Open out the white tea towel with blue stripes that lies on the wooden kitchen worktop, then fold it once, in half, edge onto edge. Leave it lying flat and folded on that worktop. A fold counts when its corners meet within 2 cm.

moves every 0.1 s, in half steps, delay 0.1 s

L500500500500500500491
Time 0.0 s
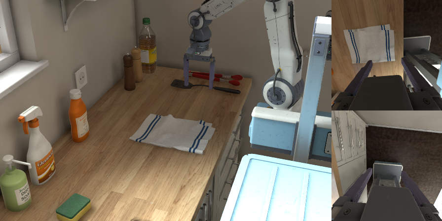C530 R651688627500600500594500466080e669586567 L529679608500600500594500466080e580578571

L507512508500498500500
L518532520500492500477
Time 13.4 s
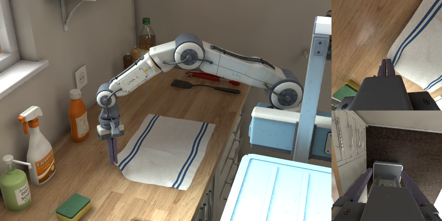C530 R651688627500600500594500466080e669586567 L452729557501600495591501541002e515630561

hold
hold
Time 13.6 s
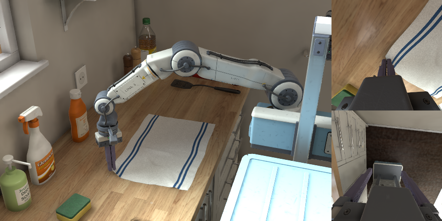C530 R651688627500600500594500466080e669586567 L452732556501600495591501541002e515632561

L500500500
L500500500
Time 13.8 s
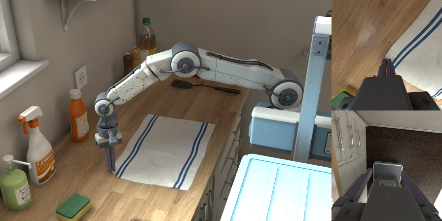C530 R651688627500600500594500466080e669586567 L451732556500600495591502541002e515632561

L500500500500498500517
L500498500
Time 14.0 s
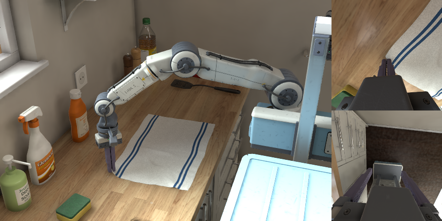C530 R651688627500600500594500466080e669586567 L451732556500600495591502542017e515632561

L503492501
L509474508
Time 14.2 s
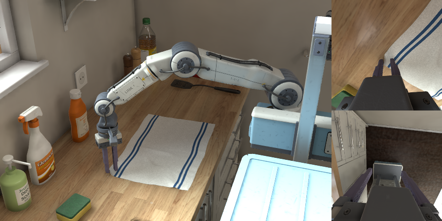C530 R651688627500600500594500466080e669586567 L451732556500600495591502542019e515631561

L521454518
L545444539500498500500
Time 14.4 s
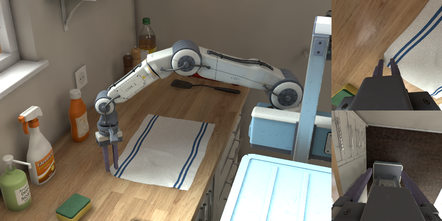C530 R651688627500600500594500466080e669586567 L453729557500600495591502542019e516628561

L567444559500496500500
L585454574500494500500
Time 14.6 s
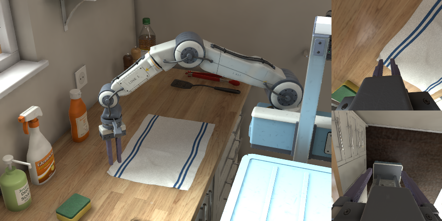C530 R651688627500600500594500466080e669586567 L458724562500600495590502543019e520620564

L593464581503490501503
L599474582503488501500
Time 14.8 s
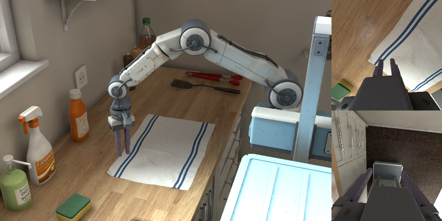C530 R651688627500600500594500466080e669586567 L466720569500600495589503545021e525612567

L600480584502486499500
L600486584502486499500
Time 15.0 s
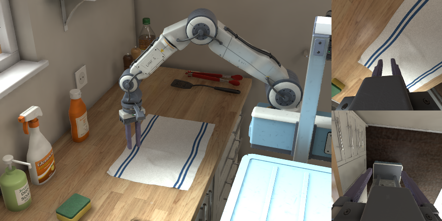C530 R651688627500600500594500466080e669586567 L475718576499600496587503549022e530606571

L600492584502484499500
L603496585502484499500
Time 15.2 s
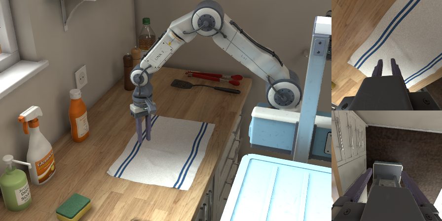C530 R651688627500600500594500466080e669586567 L484717583500600496585503553022e535601575

L603498585503484498500
L601500586504484500500
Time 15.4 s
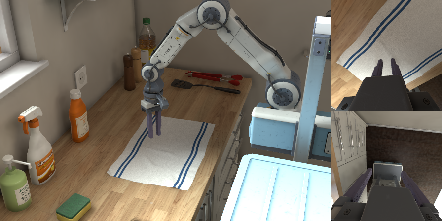C530 R651688627500600500594500466080e669586567 L493717591500600496582502557022e539598579

L600502584504482500500
L600504584503482501500
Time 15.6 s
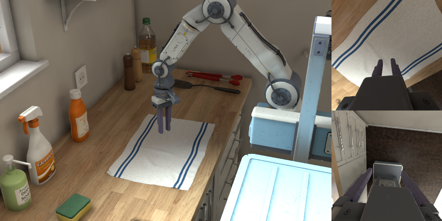C530 R651688627500600500594500466080e669586567 L502717598500600498579502562022e544596582

L600506584502484499503
L600510584502484499500
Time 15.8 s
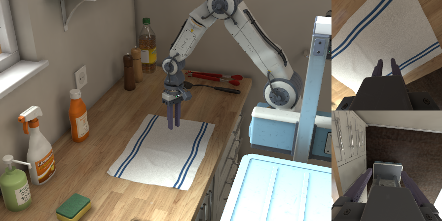C530 R651688627500600500594500466080e669586567 L511718605499600498575502566024e548594587

L601512586503484498500
L600516584504486500500
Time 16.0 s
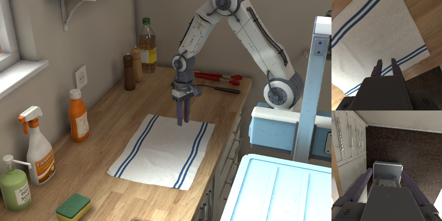C530 R651688627500600500594500466080e669586567 L520719613500600498572501569025e552593591

L600518584503488501500
L598522580502488499500
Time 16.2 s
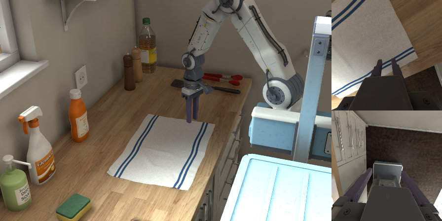C530 R651688627500600500594500466080e669586567 L529720620499600499569501572025e556593596

L594524578502490499500
L580526565
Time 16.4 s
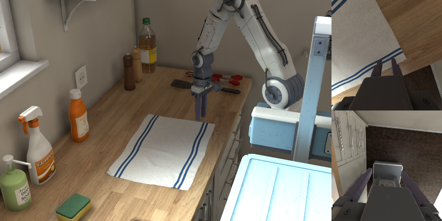C530 R651688627500600500594500466080e669586567 L537723627499600499567501574025e560594601

L563524552
L536516532502498499500
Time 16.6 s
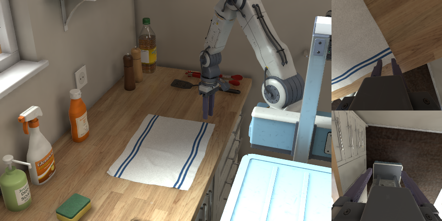C530 R651688627500600500594500466080e669586567 L543725632499600499566501575025e563595605

L517508514
hold
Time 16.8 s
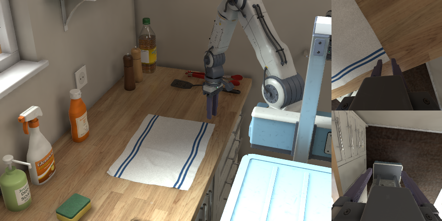C530 R651688627500600500594500466080e669586567 L545726634499600500566501575025e563596607

hold
hold
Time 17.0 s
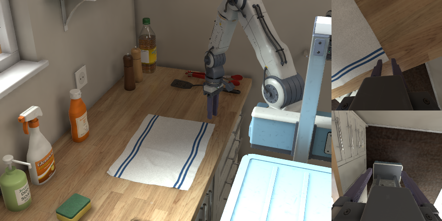C530 R651688627500600500594500466080e669586567 L546726634500600500566500576025e563596607

L508522493498500501500
L516542488497500502500
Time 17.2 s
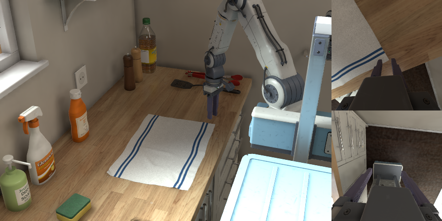C530 R651688627500600500594500466080e669586567 L546727633500600500565500576025e563597607

L516552488
L510542494
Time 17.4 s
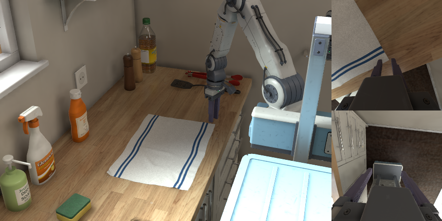C530 R651688627500600500594500466080e669586567 L548732632499600498566502575025e562599611

L503526496499500503500
L499514498498500501493
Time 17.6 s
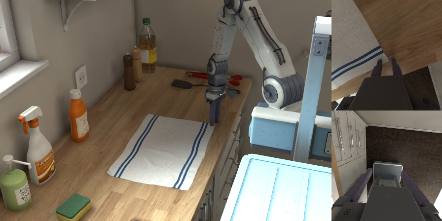C530 R651688627500600500594500466080e669586567 L548734632499600498566502575025e562601612

hold
L495504496500500500487
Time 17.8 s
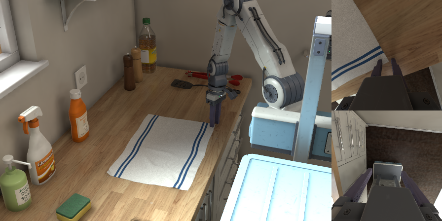C530 R651688627500600500594500466080e669586567 L548735632498600498566503575018e562602613

L495504496
L494504494500500500495
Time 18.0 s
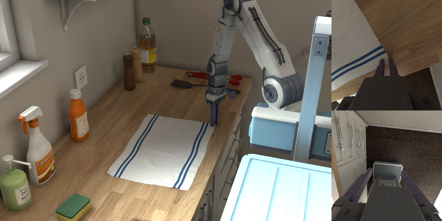C530 R651688627500600500594500466080e669586567 L547734632498600498566503575011e561601612

L495504491
L495504491500500500495
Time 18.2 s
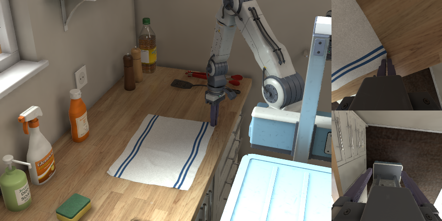C530 R651688627500600500594500466080e669586567 L547734631498600498566503575004e561601612

L495504491
L495504491
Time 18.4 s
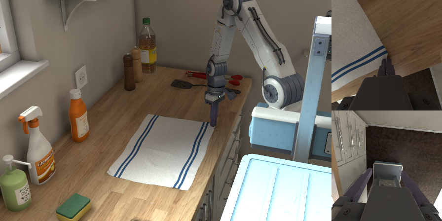C530 R651688627500600500594500466080e669586567 L546734631498600498566503575002e561601612

L495494491
L497482490
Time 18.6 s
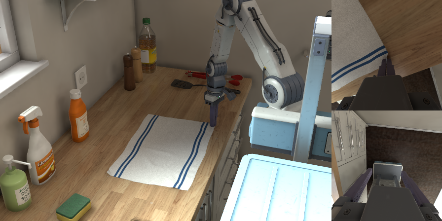C530 R651688627500600500594500466080e669586567 L546734630498600498566503575002e560601611

L495460487
L495446482
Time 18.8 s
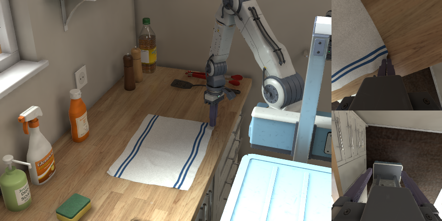C530 R651688627500600500594500466080e669586567 L546732629498600498566503575002e561599609

L495456487
L500476491
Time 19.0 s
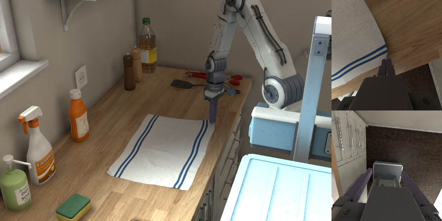C530 R651688627500600500594500466080e669586567 L545727627498600498566503576002e563595605

hold
hold
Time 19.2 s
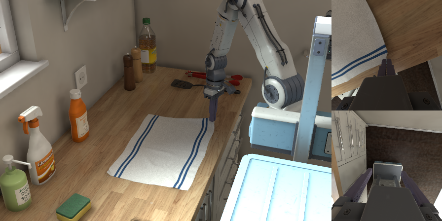C530 R651688627500600500594500466080e669586567 L545726627498600498566503575002e563595605

hold
L496474493
L492448482
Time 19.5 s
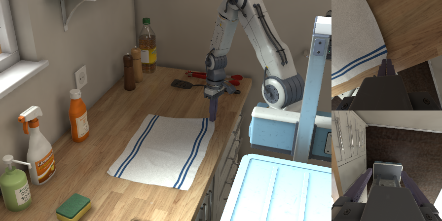C530 R651688627500600500594500466080e669586567 L545726627498600498566503575002e563594604

L487418461
L484406443
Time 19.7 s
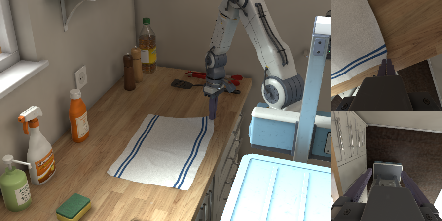C530 R651688627500600500594500466080e669586567 L544720625498600498566503575002e566590598

L477400426497492502500
L472404413492484502500
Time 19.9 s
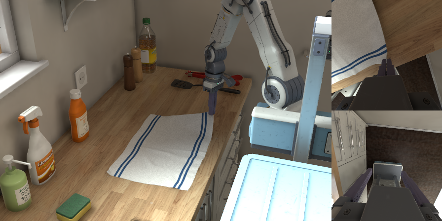C530 R651688627500600500594500466080e669586567 L543712620498600498566503575002e570584589

L468414403489474504500
L468426394487468505500
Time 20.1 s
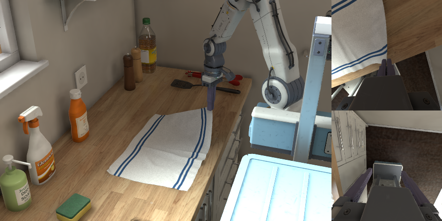C530 R651688627500600500594500466080e669586567 L540703612497600496561505579002e574581581

L465438384486464508500
L462450379484462509500
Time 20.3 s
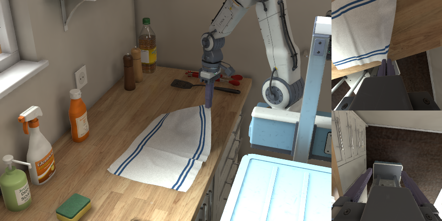C530 R651688627500600500594500466080e669586567 L537697603496600493553508584002e578579574

L462466375483458510500
L461480373483456510500
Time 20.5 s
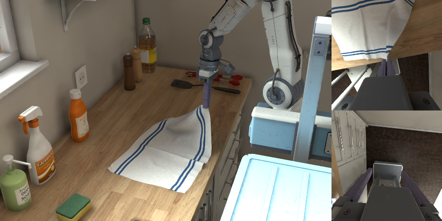C530 R651688627500600500594500466080e669586567 L534693592495599488543513589002e580578570

L460498371483456510500
L460512371481454511500
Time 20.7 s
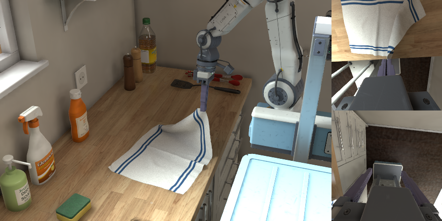C530 R651688627500600500594500466080e669586567 L530691581494598483530518594002e580577568

L459530374481454511500
L461542377481454511500
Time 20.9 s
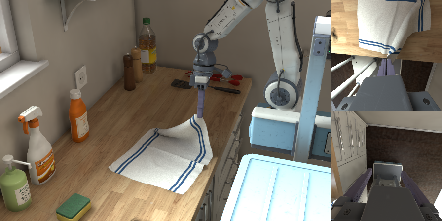C530 R651688627500600500594500466080e669586567 L527693570494597477517524596002e577578567

L462558384483456510500
L463572390483458510500
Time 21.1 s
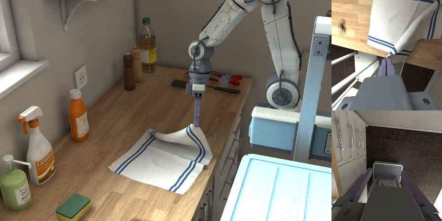C530 R651688627500600500594500466080e669586567 L523696560495596471503529596002e570580567

L467586401484458512500
L471596411485460511500
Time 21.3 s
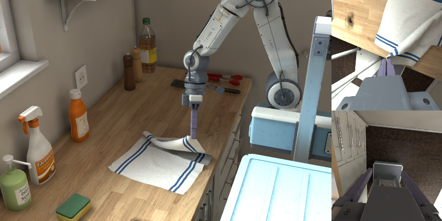C530 R651688627500600500594500466080e669586567 L520703550496594466490534594002e560583566

L476604424487464510500
L478608437489470509500
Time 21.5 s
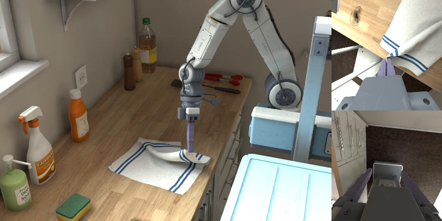C530 R651688627500600500594500466080e669586567 L517711542498592462478537590002e549589564

L483598454491476508500
L491580471494482506500
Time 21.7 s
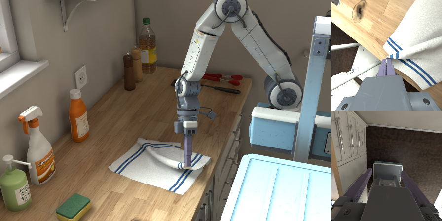C530 R651688627500600500594500466080e669586567 L516720537500591458469540586002e540595563

L494550485
L497524495498496501500
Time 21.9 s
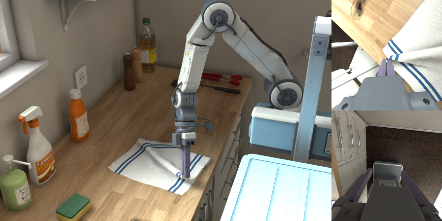C530 R651688627500600500594500466080e669586567 L515727534501590457464541584002e535600562

hold
hold
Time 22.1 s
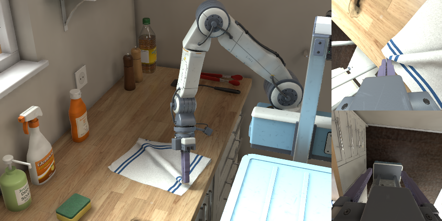C530 R651688627500600500594500466080e669586567 L514729534501590456463541584002e534601562

hold
hold
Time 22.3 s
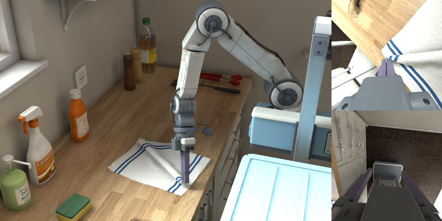C530 R651688627500600500594500466080e669586567 L514729534501590456463541583002e534601562

L490492487494506497500
L481486474489512492500
L474496466486516492500
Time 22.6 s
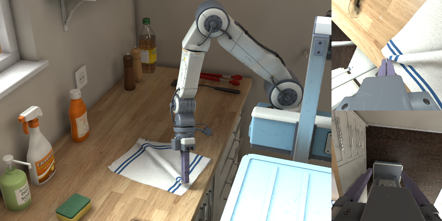C530 R651688627500600500594500466080e669586567 L514728533501589455465543583002e534601562

L475510468488516491500
L483516478
